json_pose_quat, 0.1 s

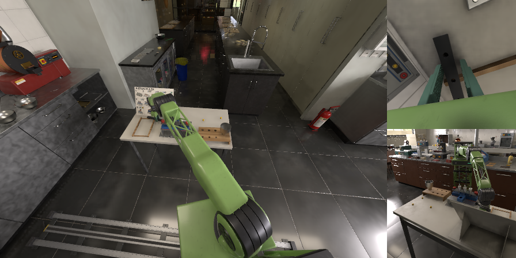R 1101 358 7, 0 0 -100, -92 39 0, 36. Base. Camera 19 179 938, 68 -13 -72, -19 -98 0
{"arm": {"position": [1.101, 0.358, 0.007], "rotation": [0.001, 0.554, -0.833, -0.001], "gripper": 0.036}, "base": [0.000, 0.000, 0.000]}

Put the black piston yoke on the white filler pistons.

{"arm": {"gripper": 0.014}}
